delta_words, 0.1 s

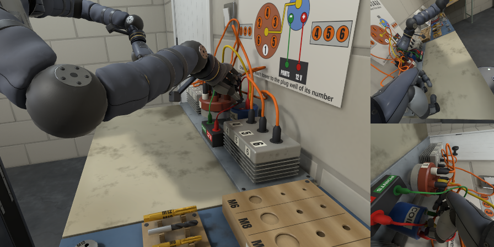R 145 206 681, 76 64 2, -2 -1 100, 13, tips 17 27 106, 17 67 108, 6 44 74, -10 40 66, -21 39 60. L -187 178 944, -15 98 -9, -53 0 85, 11, tips 17 -29 106, 18 -65 107, 7 -44 74, -10 -40 66, -22 -39 59. Base. Camera 321, -2 37 93, 100 6 0

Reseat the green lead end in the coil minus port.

R right 7 down 3 cw 1 close 1t500499500i500499501m500500499r500500501l500500500 L right 2 down 1 away 1 tipaway 0 open 1t500500500i500500500m500500499l500500500 B500500500
